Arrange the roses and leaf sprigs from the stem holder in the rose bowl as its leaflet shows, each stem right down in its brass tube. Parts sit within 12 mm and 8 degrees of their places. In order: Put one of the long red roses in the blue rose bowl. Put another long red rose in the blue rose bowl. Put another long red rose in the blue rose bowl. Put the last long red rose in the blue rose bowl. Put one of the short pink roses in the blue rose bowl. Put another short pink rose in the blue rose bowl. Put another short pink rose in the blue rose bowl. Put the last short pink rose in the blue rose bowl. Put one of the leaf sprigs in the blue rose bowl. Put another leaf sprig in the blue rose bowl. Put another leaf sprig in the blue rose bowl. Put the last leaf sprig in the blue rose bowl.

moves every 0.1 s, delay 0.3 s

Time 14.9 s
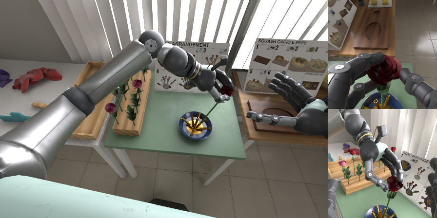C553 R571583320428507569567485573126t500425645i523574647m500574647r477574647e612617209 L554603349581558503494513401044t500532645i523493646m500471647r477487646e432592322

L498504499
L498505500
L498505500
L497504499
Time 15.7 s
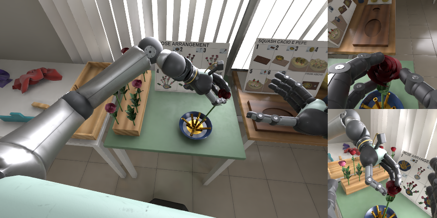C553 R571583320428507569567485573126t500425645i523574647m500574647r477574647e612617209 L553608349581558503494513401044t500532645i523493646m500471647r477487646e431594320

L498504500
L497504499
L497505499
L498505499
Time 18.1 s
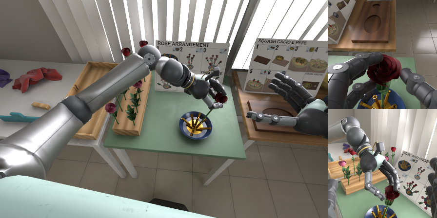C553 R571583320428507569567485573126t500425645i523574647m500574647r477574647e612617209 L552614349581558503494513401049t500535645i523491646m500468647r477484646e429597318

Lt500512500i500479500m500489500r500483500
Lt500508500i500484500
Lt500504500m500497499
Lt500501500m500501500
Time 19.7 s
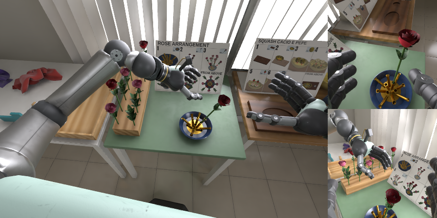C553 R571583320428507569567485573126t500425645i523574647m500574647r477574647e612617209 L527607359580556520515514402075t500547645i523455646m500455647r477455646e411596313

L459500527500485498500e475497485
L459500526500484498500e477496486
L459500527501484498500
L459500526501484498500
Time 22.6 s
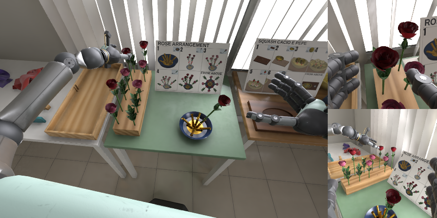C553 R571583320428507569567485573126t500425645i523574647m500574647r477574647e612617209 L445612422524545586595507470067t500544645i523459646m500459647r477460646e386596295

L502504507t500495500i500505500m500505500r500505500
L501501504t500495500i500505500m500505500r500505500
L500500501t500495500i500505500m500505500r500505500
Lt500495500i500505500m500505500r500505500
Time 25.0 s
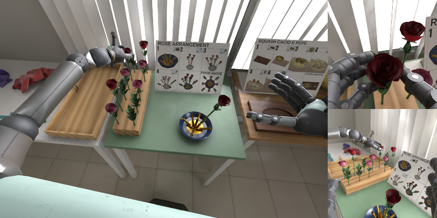C553 R571583320428507569567485573126t500425645i523574647m500574647r477574647e612617209 L448617430524545586595508470044t500532645i523479646m500470646r477493647e394598301

L499495498t500494499r500503499
L499491498
L500486499m500504499
L500481499
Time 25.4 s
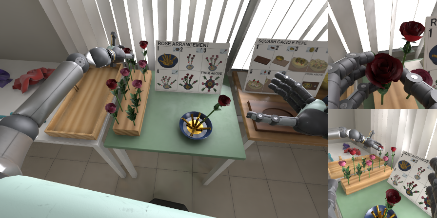C553 R571583320428507569567485573126t500425645i523574647m500574647r477574647e612617209 L448617430524546586595508470042t500530645i523479646m500471646r477492646e394598301

L500476499e499490507
L499473500
L499472499
L500473499
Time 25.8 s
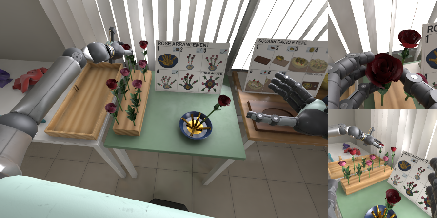C553 R571583320428507569567485573126t500425645i523574647m500574647r477574647e612617209 L448609430524545586595508470042t500531645i523480646m500471646r477493646e393595302

L500477499
L500482499
L500489499
hold
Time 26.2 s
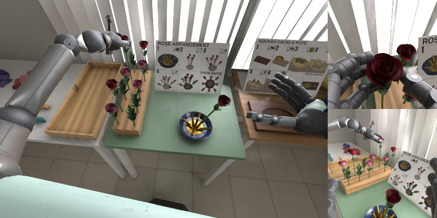C553 R571583320428507569567485573126t500425645i523574647m500574647r477574647e612617209 L448598430524545586595508470042t500531645i523480646m500471646r477493646e393592305

hold
L505498490500503500500
L512496480501506500500
L519494471502508500500e489501490
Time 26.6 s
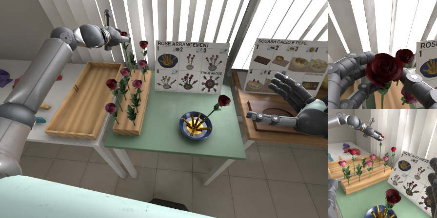C553 R571583320428507569567485573126t500425645i523574647m500574647r477574647e612617209 L448596430524545586595507470042t500531645i523480646m500471646r477493646e394591306

L525494465502510500500
L529495462502512500500
L532497460502513500500i500504499
L533498460502513500500t500493498m500504499
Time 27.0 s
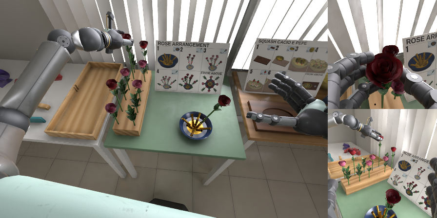C553 R571583320428507568567485573126t500425645i523574647m500574647r477574647e612617209 L456594418534544583591508459042t500531645i523480646m500471646r477493646e389592301

L534499460502513499500t500492498i500505499
L534499460502513499500e495504492
L534500460502514500500t500493499e496503494
L534500460503514500500t500492499m500505499r500503499e499505495
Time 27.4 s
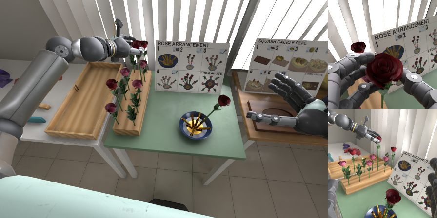C553 R571583320428507569567485573126t500425645i523574647m500574647r477574647e612617209 L471593401549541577581510443041t500530645i523480646m500471646r477493646e386594296

L535501460503514499500t500493499i500504499r500502499e501507495
L534500461502513499500t500494499m500504499
L534500461502513500500
L534500461503513500500r500501500
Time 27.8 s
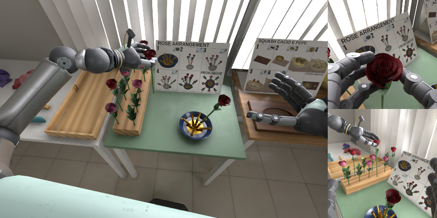C553 R571582320428507569567485573126t500425645i523574647m500574647r477574647e612617209 L487593384564538567568512428041t500530645i523480646m500471646r477493646e385596294

L534500460503514500500
L534501460502514499500
L534502461502513499500
L534503461503513500500
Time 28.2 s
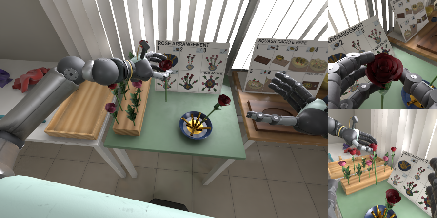C553 R571582320428507569567485573126t500425645i523574647m500574647r477574647e612617209 L502594366576536554553515416041t500530645i523480646m500471646r477493646e388599293

L534503462503514500500
L531505465503513500500
L528506469502511500500
L523505475502509499500
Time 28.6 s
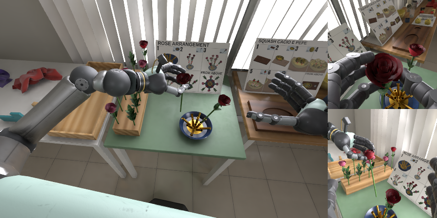C553 R571582320428507569567485573126t500425645i523574647m500574647r477574647e612617209 L516595351584534542537518409041t500530645i523480646m500471646r477493646e392603294

L516504482502506499500
L508503489501503500500
L501500496500501500500
L499499499
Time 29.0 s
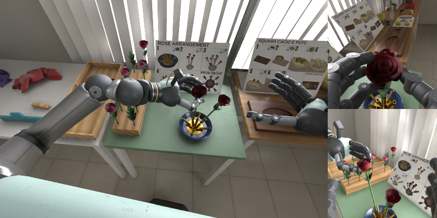C553 R571582320428507569567485573126t500425645i523574647m500574647r477574647e612617209 L529598338590532529522522405041t500530645i523480646m500471646r477493646e400609295

hold
hold
hold
L498500499
L497502499
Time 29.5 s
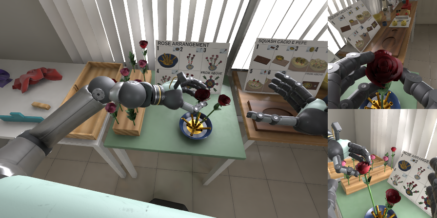C553 R571582320428507569567485573126t500425645i523574647m500574647r477574647e612617209 L529599338590533528522522405041t500530645i523480646m500471646r477493646e401609295

L497504499500500499500
L498505499
L499505499
L500504500
L501504500
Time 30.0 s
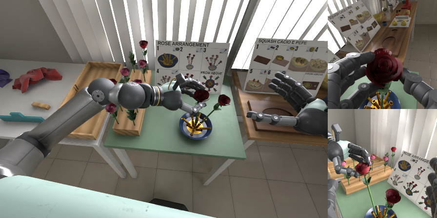C553 R571582320428507569567485573126t500425645i523574647m500574647r477574647e612617209 L529600338591532528522521405041t500530645i523480646m500471646r477493646e400610294

L501505500
L501505500
L500505500
L500505500
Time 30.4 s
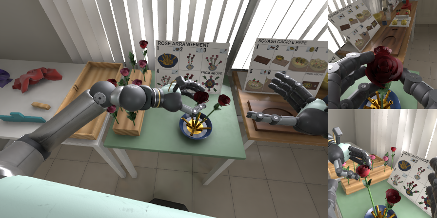C553 R571582320428507569567485573126t500425645i523574647m500574647r477574647e612617209 L529603338591532528522522405041t500530645i523480646m500471646r477493646e400611292

L500504500
L499504500
L499505500
L499505500e498499498
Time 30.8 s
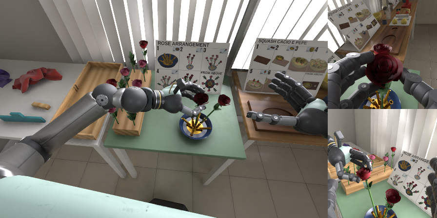C553 R571582320428507569567485573126t500425645i523574647m500574647r477574647e612617209 L530605339591532528522521405041t500530645i523480646m500471646r477493646e400612291

L500505500
L499505500
L499505500
L499504500
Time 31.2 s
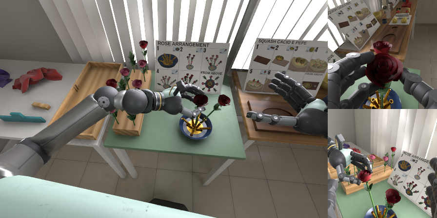C553 R571583320428507569567485573126t500425645i523574647m500574647r477574647e612617209 L530608339591532528522522405041t500530645i523480646m500471646r477493646e400613290

L500504500
L500505500
L500505500
L500504500
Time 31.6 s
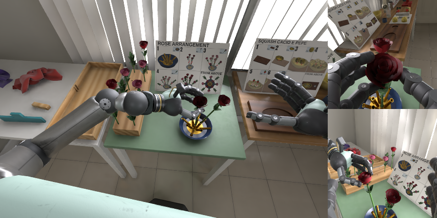C553 R571583320428507569567485573126t500425645i523574647m500574647r477574647e612617209 L530610339591532528522522405041t500530645i523480646m500471646r477493646e400613290

L500505500
L499505500
L499505500
L500505500
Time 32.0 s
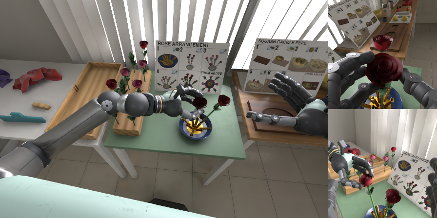C553 R571583320428507569567485573126t500425645i523574647m500574647r477574647e612617209 L530612340591532528522522405041t500530645i523480646m500471646r477493646e400614289

L500505500
L500504500
L499504500
L499505500
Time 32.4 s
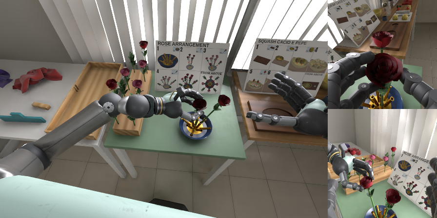C553 R571583320428507569567485573126t500425645i523574647m500574647r477574647e612617209 L530615340591532528522522405041t500530645i523480646m500471646r477493646e400615287

L499505501
L500505500
L499499499t500493498r500502499
hold
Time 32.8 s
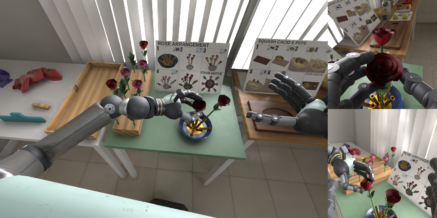C553 R571583321428507569567485573126t500425645i523574647m500574647r477574647e612617209 L531617341591532528522522405041t500530645i523480646m500471646r477493646e401616287

Lr500502499
Lm500505499
L499499498
hold
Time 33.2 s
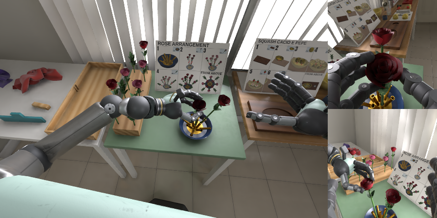C553 R571583321428507569567485573126t500425645i523574647m500574647r477574647e612617209 L530617341591532528522522405041t500530645i523480646m500471646r477494646e401616287

Lt500497500i500502500m500502500r500501500
Lt500499500i500500501m500500501r500501500
Lt500501500i500499500m500499500r500499500
hold
Lt500501500i500499500m500499500r500498500
Lt500501500i500498500m500499500r500498500
